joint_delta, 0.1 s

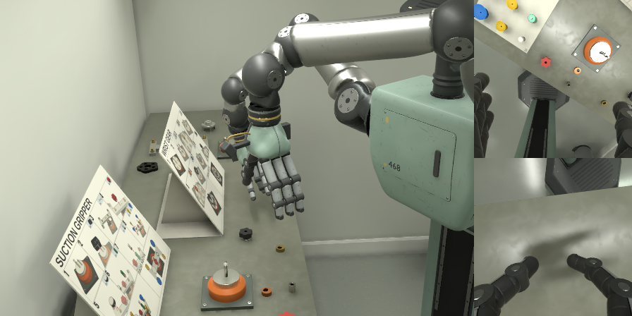R joints 31 120 -55 122 -69 28 44, 202 -508 68, -21 25 -94, 56 82 9, 30, tips 0 -25 145, 23 103 129, 0 23 147, -23 103 129. L joints 148 -4 -121 85 -59 60 -91, 482 -54 325, 0 0 -100, 0 -100 0, 126, tips 0 76 145, 23 -74 147, 0 -74 147, -23 -74 147. Torso joints 695. Base. Camera 997 741 826, -45 -79 -41, -86 51 -5

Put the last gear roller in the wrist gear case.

R487449572558491495645500t500500500i500500500m500499500r500500500 B500500500
